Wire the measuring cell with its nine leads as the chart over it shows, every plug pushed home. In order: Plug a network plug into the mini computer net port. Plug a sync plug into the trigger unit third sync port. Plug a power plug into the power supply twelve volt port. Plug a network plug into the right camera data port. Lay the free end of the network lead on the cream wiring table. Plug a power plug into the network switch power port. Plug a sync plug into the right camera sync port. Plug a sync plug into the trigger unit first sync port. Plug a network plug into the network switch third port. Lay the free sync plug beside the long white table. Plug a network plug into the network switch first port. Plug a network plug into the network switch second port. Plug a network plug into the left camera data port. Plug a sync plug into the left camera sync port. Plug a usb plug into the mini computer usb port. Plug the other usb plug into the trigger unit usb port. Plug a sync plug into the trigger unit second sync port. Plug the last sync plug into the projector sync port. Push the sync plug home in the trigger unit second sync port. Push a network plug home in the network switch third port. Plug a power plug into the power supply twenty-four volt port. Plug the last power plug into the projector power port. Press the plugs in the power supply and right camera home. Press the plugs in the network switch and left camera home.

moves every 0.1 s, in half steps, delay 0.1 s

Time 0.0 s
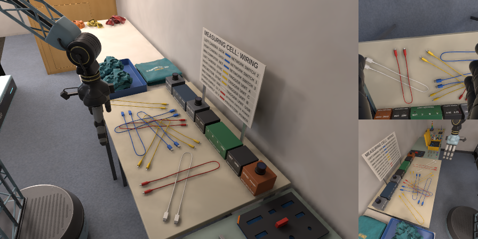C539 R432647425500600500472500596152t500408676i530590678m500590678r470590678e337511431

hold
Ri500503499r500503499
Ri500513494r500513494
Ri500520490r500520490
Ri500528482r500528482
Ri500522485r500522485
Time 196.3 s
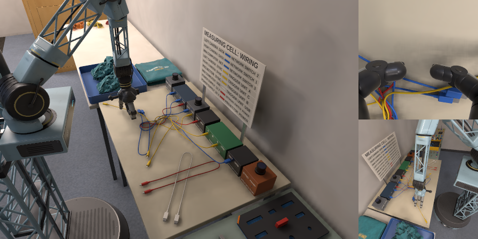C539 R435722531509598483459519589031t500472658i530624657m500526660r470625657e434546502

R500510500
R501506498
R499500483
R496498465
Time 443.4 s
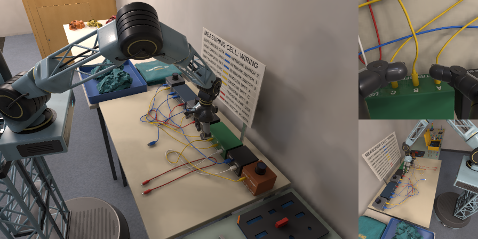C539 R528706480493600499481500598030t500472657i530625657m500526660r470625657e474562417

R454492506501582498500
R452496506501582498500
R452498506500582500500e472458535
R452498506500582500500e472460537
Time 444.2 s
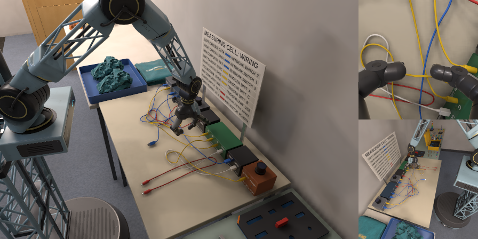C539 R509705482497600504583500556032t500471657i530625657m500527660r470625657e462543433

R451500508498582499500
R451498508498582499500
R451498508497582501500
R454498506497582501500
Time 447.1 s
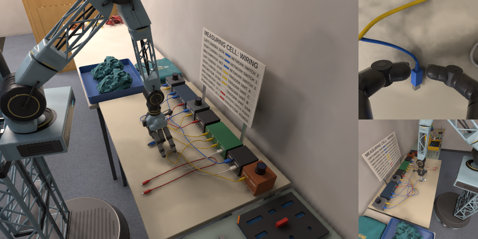C539 R473726486500600499556499417018t500478658i530625657m500519660r470625657e450543477

R499512497t500500499i500499501m500498499r500499501
R500506500t500502499i500496504m500494498r500496503
R500502500t500501500i500499500m500500501r500500499
R500500500t500502499i500499501m500497499r500499501
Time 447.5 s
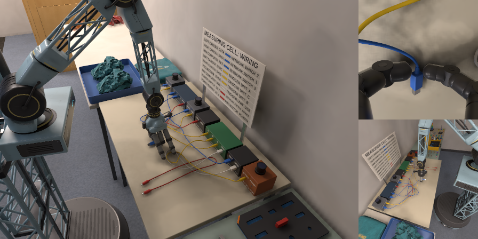C539 R473728486500600499556499417013t500479657i530623658m500515659r470622659e452545477

Rt500500501i500502498m500500501r500503498
Rt500504501m500496501
Rt500504501i500501499
Rt500505500m500496500
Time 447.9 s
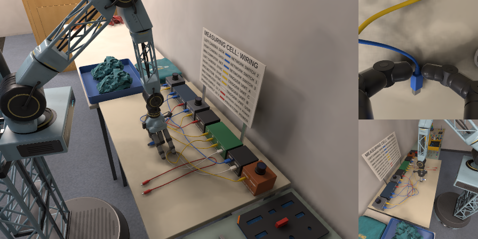C539 R473728486500600499556499417009t500481658i530624658m500514660r470624657e452545478

Rt500505500m500495500
Rt500504500m500495500
Rt500504500
R500496500t500500499m500499499
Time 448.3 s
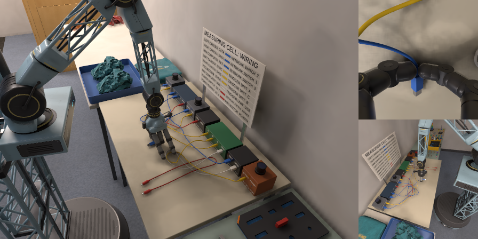C539 R473728486500600499556499417000t500486658i530625657m500509661r470624658e452545478

R500492500t500503498i500498502m500494497r500499500
R500484500i500494505r500497502
R498478499t500503498i500493506m500494497r500496504
R500472500i500493506r500495504
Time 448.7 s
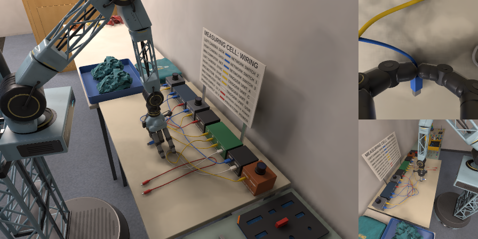C539 R473726486500600499556499417000t500486658i530621660m500508660r470618662e451544477

R500470500i500492506r500496503
R500480500i500492506r500494504
Ri500492506r500493505
Ri500492505r500493505
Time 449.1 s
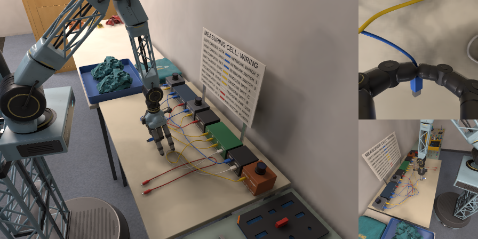C539 R472721486500600499556499417000t500486658i530613667m500508660r470613667e448539476

Rr500493504
Ri500498501r500496503
R494500505497498497500i500496502
R487500508493498496500i500495502r500497501
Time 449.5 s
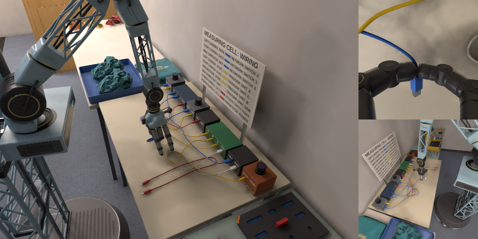C539 R473721486500600499556499417000t500486658i530606671m500508660r470607671e448539476

R479500514490496493500t500504498r500502499
R476500516488496492500t500503498i500495502e451502575
R474500517486496491500t500504498i500496502m500494496r500499500
R474504517487498489500i500496502m500494497r500501499
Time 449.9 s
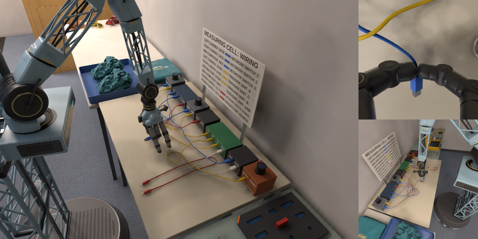C539 R469721488505600493558491419000t500486658i530600674m500508660r470609670e441539487

R475510519487498489500m500493496r500501499
R478514516487496489500t500505497i500497501m500492495
R486514510488496492500t500506497i500498501m500490495
R494510505492498493500m500489494r500505497
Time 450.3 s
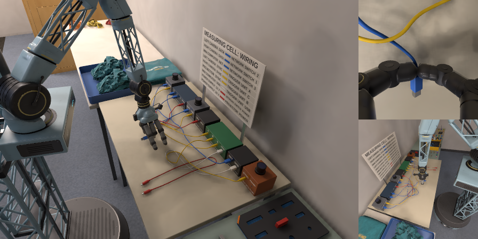C539 R464723492512598484559480421000t500487658i530596675m500508660r470603673e428543505

R500506500i500499501m500491495
Rt500504498i500498501m500494496r500504497
Ri500500501m500494497r500503498
Ri500501499
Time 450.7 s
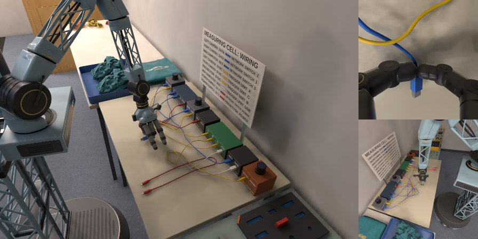C539 R464724492514597482558477422000t500487658i530595676m500508660r470607671e423546511

Ri500502499r500499500
Ri500502499r500499500
R498502499
Rr500497502
Rr500495503
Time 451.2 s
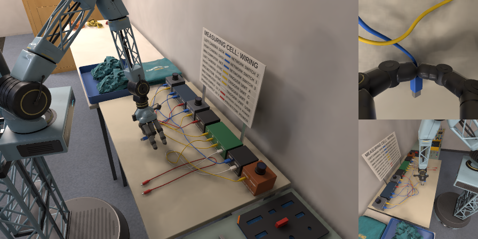C539 R464724492514597482559477422000t500487658i530597675m500508661r470607671e423546512

hold
hold
R498508499t500503498i500501499m500495497
R497514501498500499500t500503499i500504498m500496498r500501499
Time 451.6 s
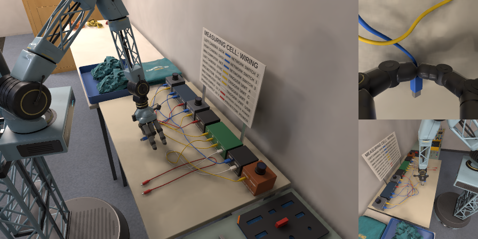C539 R464725492514597482559477422000t500487658i530598675m500508661r470602673e423546512

R497516501t500502499i500507496r500503498
R499512502i500509495r500505497
R500508500i500508496r500506496
R500504500i500506497
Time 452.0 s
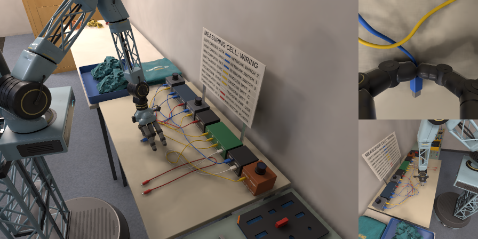C539 R463727492514597481559476423000t500486658i530603672m500508661r470604672e423549514

R497502503
R494504505i500502499m500497498r500503498
R494504505505500504500i500502498
R496504505510500507500i500503498r500503498
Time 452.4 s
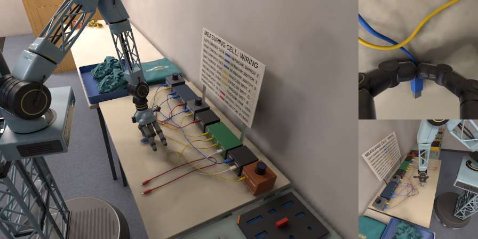C539 R463728493514597481558476422000t500487658i530610669m500508660r470609669e423549515

R499502502515500511500i500503497r500503498
R497502503517500514500r500503498
R497502501515500513500m500497499
R500500500513500511500i500502499r500502499
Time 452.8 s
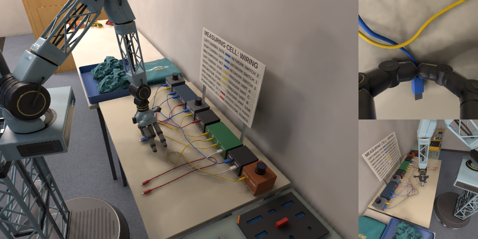C539 R462729494508599489560486421000t500487658i530612667m500508660r470612667e434546503

R502500501511500506500r500502499
hold
hold
Ri500500499
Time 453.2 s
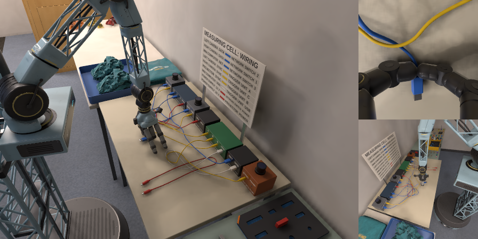C539 R462729494504600495560494420000t500487658i530615665m500508660r470614665e442545493

R501500498i500501499m500496498r500501499
Rt500505498i500499500m500493497r500499501
R501498498t500507496i500494504m500489494r500495503
Rt500508496i500492505m500488493r500492505
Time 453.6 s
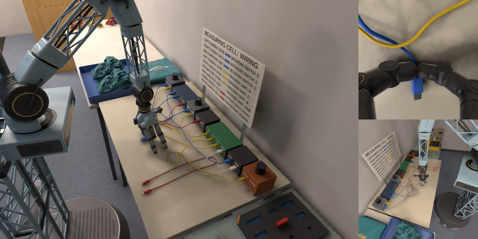C539 R462728494503600496560495420000t500487658i530615665m500507660r470615665e443545492

R501494498i500492505r500492505
R500484500i500492505r500492505
R500476500t500505497i500492505m500491495r500492505
R498470499t500503498i500492504m500494497r500492505
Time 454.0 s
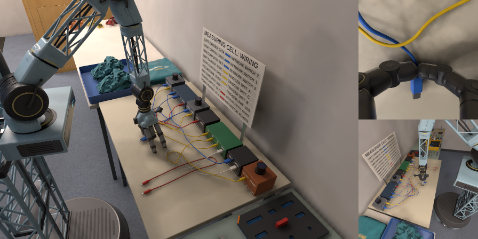C539 R462727494503600496560495420000t500487658i530606670m500507660r470606670e442544491

R498472499i500493503r500495503e487476481
R500480500i500496502r500498501e492484485
hold
R500500500499500502500
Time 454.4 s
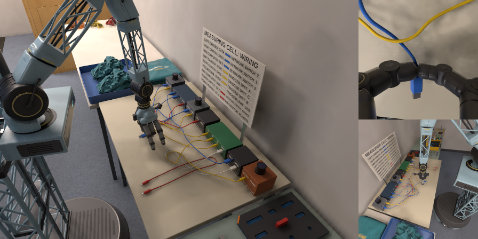C539 R462722494504600496560495420000t500487658i530597675m500507660r470599675e439539488

hold
hold
R504492501500498500500
R507484504500494500500
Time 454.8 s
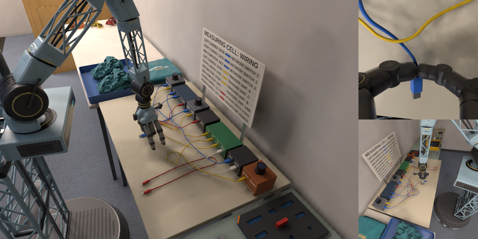C539 R462722494503600496560495420000t500487658i530597675m500507660r470599675e439539488

R513474506499476497500
R518468510499456497500
R522466517499438497500t500504498m500493496r500499500
R526468523499426497500t500505497i500499500
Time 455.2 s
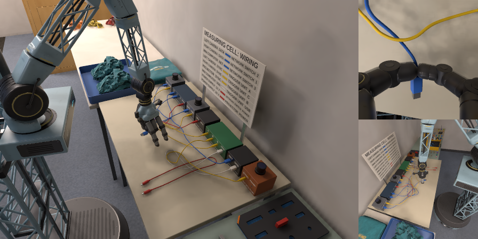C539 R464717495505600496572494431000t500487658i530597675m500507660r470599675e437536486

R527472527499418496500m500491495r500498501
R528474532501418496500t500506496i500499501m500490494r500497501
R527480534501418498500t500507496i500499501m500489493
R529482534501418498500m500488493
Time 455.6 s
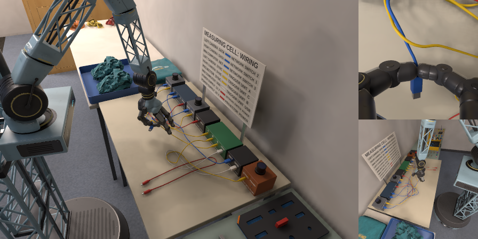C539 R470711501509600499598491480000t500487658i530596675m500507660r470597675e436532481

R525486539503418497500
R522488543503420497500r500499500e540506441
R520492542505420497500e550514436
R520494544504418499500
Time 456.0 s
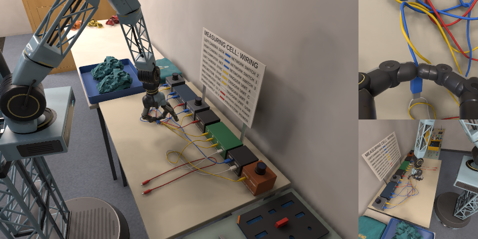C539 R475708509509599505592489537000t500487658i530595676m500507661r470595676e442532471

R515498547504418499500
R512498548504418499500
R510500549506420502500
R510502547506420502500
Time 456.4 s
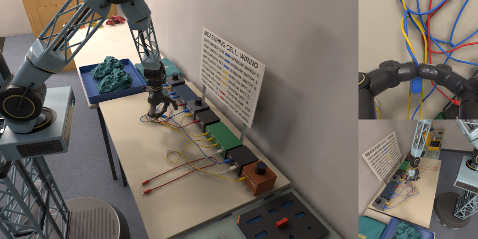C539 R478707518505599512556487582000t500487658i530595676m500507661r470594676e453537458

R512504548506418502500
R510504549506420502500e568578438
R508502549506430502500e559576452
R507502544504444501500
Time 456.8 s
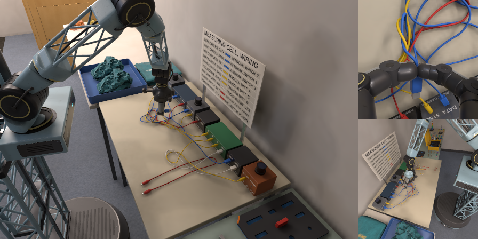C539 R480708528496599515502485599000t500487658i530595676m500507661r470594676e467551445

R506500540504462501500
R504502533502478501500
R504500522
R502500515
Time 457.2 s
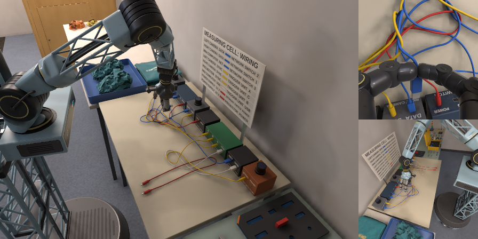C539 R481708536491598515473483595000t500487658i530595676m500507661r470594676e474561442

Rt500506497i500499500m500491495
R499500502500500500500t500504498m500494497
Ri500501499r500502500
Ri500502499
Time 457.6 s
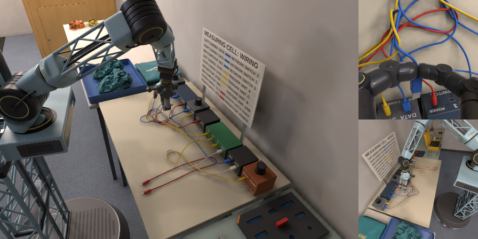C539 R482708538491598515472483595000t500487658i530594677m500507661r470594676e475562444

Ri500503499r500502499
R501500504
R501502509502498501500
R500504513
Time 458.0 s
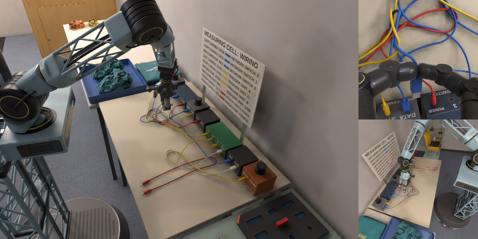C539 R482708539491598515472483594000t500487658i530597675m500507661r470596675e475562444

R503502511
R500500513500498500500
R500502513502498501500
R501504511
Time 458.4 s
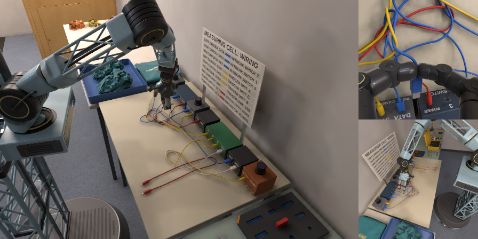C539 R482708542490598515470482594000t500487658i530597675m500507661r470597675e475564445

R503502511502498501500
R501502511
R500502513501498503500
R503502511
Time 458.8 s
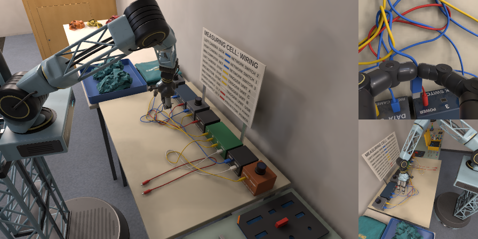C539 R482709544489598516469481593000t500487658i530597675m500507661r470597675e476565446

R503502511502498501500
R503502511
R500502513502498501500
R503502511502498501500
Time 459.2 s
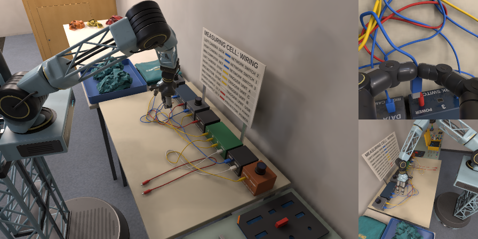C539 R483710546488598517468480593000t500487658i530597675m500507661r470597675e477567447

R501502511502498501500
R501502511502498501500
R501502511
R503504511502498501500
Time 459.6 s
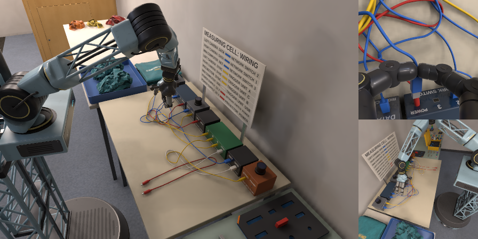C539 R483710549487598518467479592000t500487658i530597675m500507661r470597675e478569447

R501502511
R501502511502498501500
R503502511
R503504511499498502500
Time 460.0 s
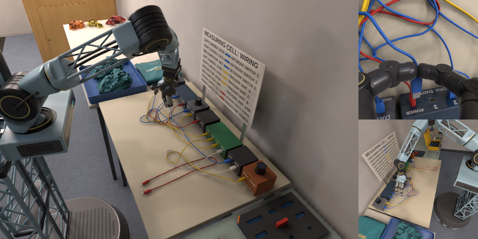C539 R483711551487597519466478591000t500487658i530597675m500507661r470597675e479571448

R501504511499496502500e508518500
R501504511502496501500
R503502511
R503504511502498501500
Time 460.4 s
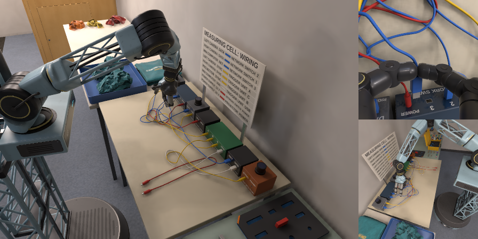C539 R484712553485597519464477590000t500487658i530597675m500507661r470597675e480574449

R503504511
R503506509502498501500
R503504509
R503504509502498501500
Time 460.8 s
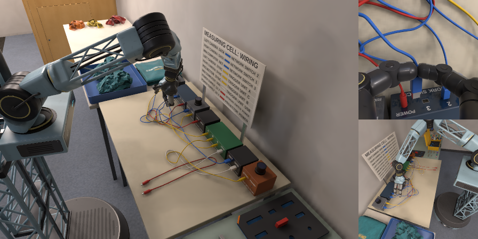C539 R484713556485597520463476590000t500487658i530597675m500507661r470597675e481576450

R505504510
R505506510501498503500
R503506509
R503506509502498501500
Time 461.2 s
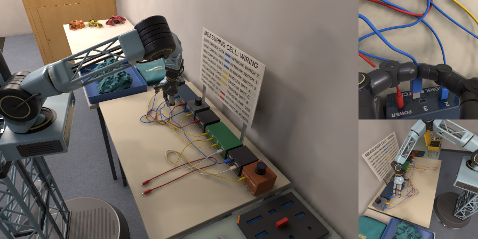C539 R485714558483597520462475589000t500487658i530597675m500507661r470597675e482579451

R504504508
R504506508502498501500
R506508508
R506508508502498501500
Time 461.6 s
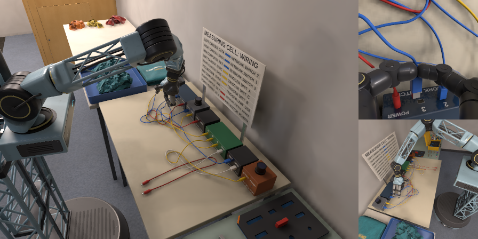C539 R486715559483596521461474588000t500487658i530597675m500507661r470597675e483581451

R505508510502498501500
R504506508502498501500
R504506508
R504506508502498501500
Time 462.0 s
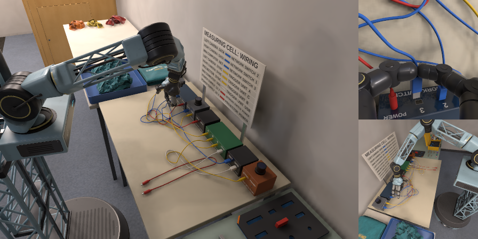C539 R487716561482596522460473588000t500487658i530597675m500507661r470597675e483584452

R506508508
R506508506501498503500
R506508506
R505508506500498500500
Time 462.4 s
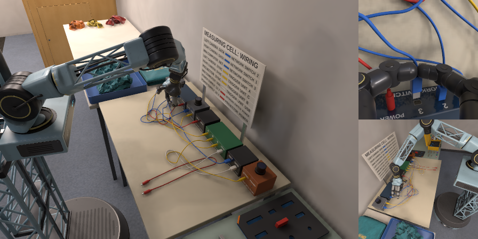C539 R488718563480596522459472587000t500487658i530597675m500507661r470597675e484587453

R506508508500498500500
R506508508502498501500
R506508506502498501500
R505506504
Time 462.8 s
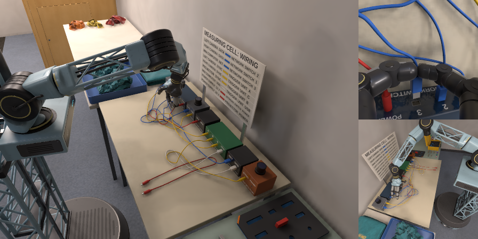C539 R489720564480595522458471586000t500487658i530597675m500507661r470597675e485590454

hold
hold
R500500500r500501500
hold
R503500503
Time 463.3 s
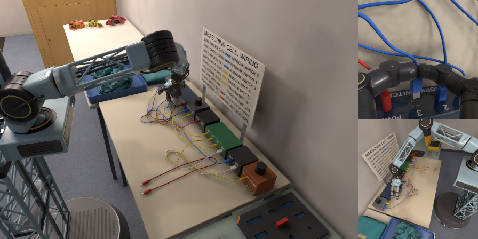C539 R490720565480595522458471586000t500487658i530597675m500507661r470597675e485591454

R513498506502500501500
R517496507
R513500504
R507502504t500505497i500499500m500493495r500499501
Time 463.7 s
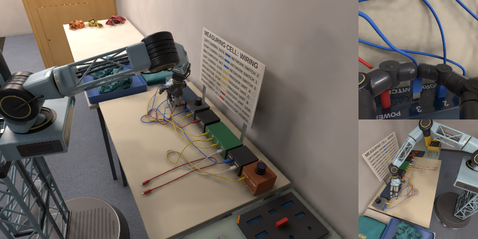C539 R491720566480595523458470586000t500487658i530597675m500507661r470598675e485592454

R505504504m500491495r500498501
R507504504502498501500t500506496i500498501m500490494
R505502504t500507496m500489494r500498501
R507498504500498500500m500488493
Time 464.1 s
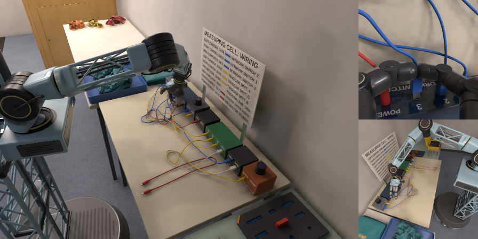C539 R493721566479595523458470586000t500487658i530596675m500507661r470596676e486594455

R507494504498498499500t500508495m500488492
R505496504496496499500i500499500m500487492r500499500
hold
hold
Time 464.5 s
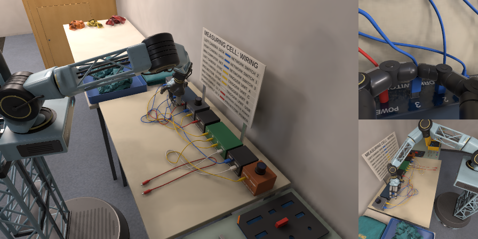C539 R493720567479595522457471586000t500487658i530595676m500507661r470595676e485594456

R504498501
Rt500507496m500490494
Rt500505497m500492495
R506498502m500493496
Rt500504498i500502499m500494497r500502499
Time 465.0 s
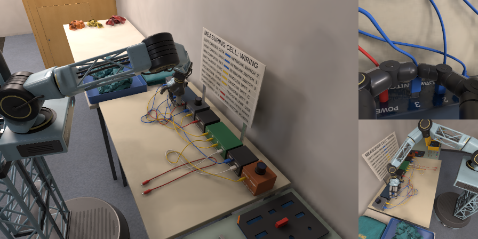C539 R493720567479595521456472585000t500487659i530594676m500507661r470595676e485594456

Ri500505498m500495497r500505498
R504500499499500496500t500503498i500508496r500508496
R504500499498500493500i500510495m500496498r500509495e496490505
R506498502494498492500i500509495r500509495
